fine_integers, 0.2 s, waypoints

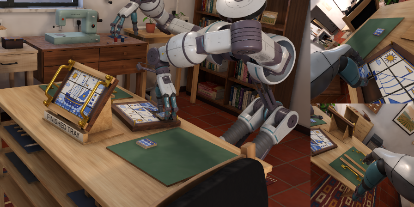R 560 -430 294, 0 0 -100, 98 21 0, 119, tips 21 -14 152, 30 130 154, 6 130 155. L 650 133 52, -5 0 -100, -10 -100 0, 54, tips 20 -21 153, 30 -95 154, 6 -95 155. Base. Camera 1640 1587 693, -51 -79 -32, -85 52 8
55982,-42994,29422,19791,24367,-59,11900,2130,-1353,15193,2994,12961,15359,575,13029,15450,65026,13257,5168,31353,-1503,-723,5416,2048,-2070,15318,3003,-9523,15448,557,-9530,15484,0,0,0

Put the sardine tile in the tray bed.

55958,-43000,29429,19791,24367,-59,11900,2126,-1344,15195,2996,12954,15362,572,13023,15453,65013,13226,4939,31353,-1518,-713,3937,2024,-2661,15245,2998,-9255,15376,565,-9307,15385,-2,6,3
